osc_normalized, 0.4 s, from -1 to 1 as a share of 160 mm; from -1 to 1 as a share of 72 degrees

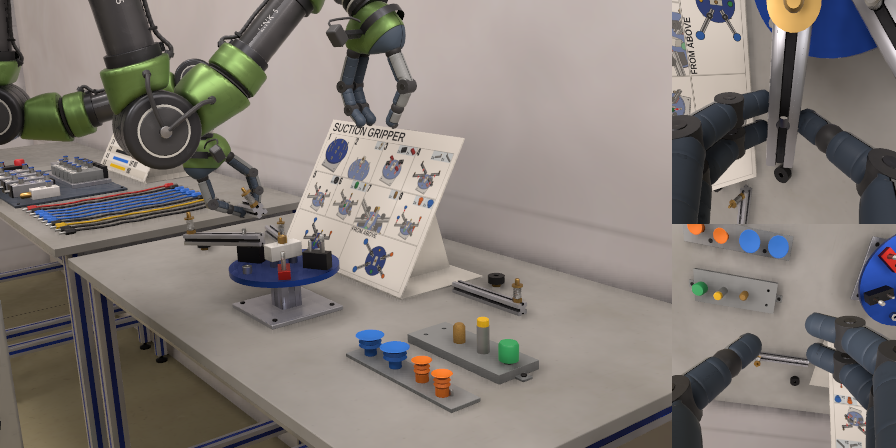R 426 -345 347, 0 0 -100, -26 96 0, 30, tips 0 -24 146, 12 23 147, -12 23 147. L 404 34 161, 50 -24 -83, -83 12 -54, 14, tips 0 16 144, 12 -16 146, -12 -15 147. Base. Camera -269 -1278 490, 53 81 -25, 83 -56 -5

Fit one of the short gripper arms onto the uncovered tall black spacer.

[-0.001, -0.002, 0.000, 0.000, 0.000, 0.000, 0.53, 0.000, 0.000, 0.000, 0.000, 0.000, 0.000, 0.000, 0.000, 0.000, 0.094, -0.643, 0.039, -0.029, 0.244, 0.261, 1.00, 0.000, 0.000, 0.000, 0.000, 0.000, 0.000, 0.000, 0.000, 0.000, 0.000, 0.000, 0.000]
